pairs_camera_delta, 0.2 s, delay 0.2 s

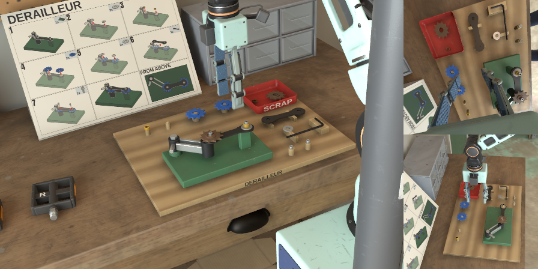R 62 -93 1221, 9 84 53, 40 45 -80, 62. Base. Camera 1555, -9 -84 -53

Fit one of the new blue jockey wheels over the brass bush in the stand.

position x=-11 y=-7 z=+64 rotation rx=+0.7 ry=-0.2 rz=+0.1 | base forward=+0 left=+0 turn_left=+0.0
